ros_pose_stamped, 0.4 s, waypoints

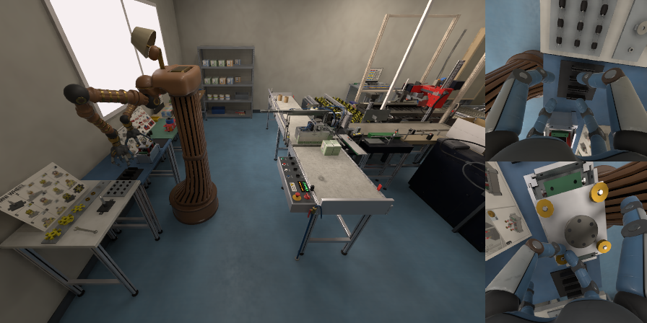R 434 39 177, -11 -7 -99, -52 85 0, 0, tips 0 -14 175, 128 0 171, 5 3 168, -129 0 170. L 387 387 196, 0 0 -100, 61 79 0, 66, tips 0 42 179, 43 0 179, 0 -43 179, -43 0 179. Base. Camera -602 1650 1101, -1 -82 -58, -100 1 0
right_pose: {position: {x: 0.4336, y: 0.0394, z: 0.1773}, orientation: {x: 0.270, y: -0.961, z: 0.019, w: 0.063}}
right_gripper: {position: 0.0000}
right_thumb: {thumb_x: 0.0000, thumb_y: -0.0141, thumb_z: 0.1751}
right_index: {index_x: 0.1284, index_y: 0.0001, index_z: 0.1707}
right_middle: {middle_x: 0.0054, middle_y: 0.0028, middle_z: 0.1682}
right_ring: {ring_x: -0.1295, ring_y: -0.0001, ring_z: 0.1696}
left_pose: {position: {x: 0.3867, y: 0.3871, z: 0.1956}, orientation: {x: 0.322, y: 0.947, z: 0.000, w: 0.000}}
left_gripper: {position: 0.0657}
left_thumb: {thumb_x: 0.0000, thumb_y: 0.0423, thumb_z: 0.1788}
left_index: {index_x: 0.0431, index_y: -0.0001, index_z: 0.1791}
left_middle: {middle_x: -0.0001, middle_y: -0.0430, middle_z: 0.1786}
left_ring: {ring_x: -0.0427, ring_y: -0.0001, ring_z: 0.1786}
base: {forward: 0.0000, left: 0.0000, turn_left: 0.000}

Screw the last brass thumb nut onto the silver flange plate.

right_pose: {position: {x: 0.4374, y: 0.0434, z: 0.1779}, orientation: {x: 0.273, y: -0.960, z: 0.017, w: 0.060}}
right_gripper: {position: 0.0485}
right_thumb: {thumb_x: 0.0000, thumb_y: -0.0287, thumb_z: 0.1787}
right_index: {index_x: 0.1457, index_y: 0.0001, index_z: 0.1577}
right_middle: {middle_x: -0.0021, middle_y: 0.0403, middle_z: 0.1822}
right_ring: {ring_x: -0.1465, ring_y: -0.0001, ring_z: 0.1574}
left_pose: {position: {x: 0.3874, y: 0.3882, z: 0.1950}, orientation: {x: 0.322, y: 0.947, z: 0.000, w: 0.000}}
left_gripper: {position: 0.0655}
left_thumb: {thumb_x: 0.0000, thumb_y: 0.0424, thumb_z: 0.1788}
left_index: {index_x: 0.0428, index_y: -0.0001, index_z: 0.1790}
left_middle: {middle_x: -0.0002, middle_y: -0.0431, middle_z: 0.1788}
left_ring: {ring_x: -0.0434, ring_y: -0.0001, ring_z: 0.1788}
base: {forward: 0.0003, left: 0.0001, turn_left: 0.000}
